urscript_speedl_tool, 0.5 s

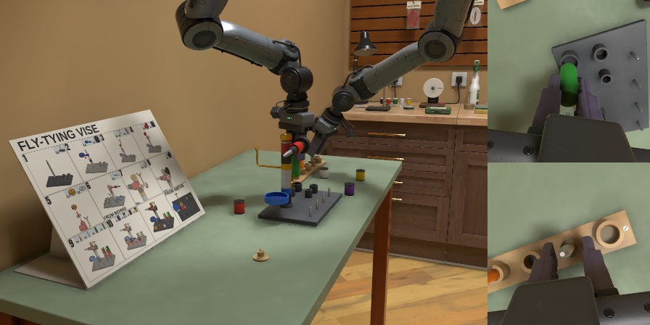R 229 362 1588, -40 87 28, 58 0 81, 31. L 139 308 1299, 0 100 0, 60 0 -80, 21. Base. Camera 424, -1 24 97, 100 3 0

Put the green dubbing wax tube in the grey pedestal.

speedl(in_tool([0.000, 0.000, 0.000, 0.00, 0.00, 0.00]), a=5) # right
rq_move(171) # right
speedl(in_tool([0.000, 0.004, 0.027, 0.00, 0.00, 0.00]), a=5) # left
rq_move(211) # left
set_base([0.000, 0.000, 0.000])
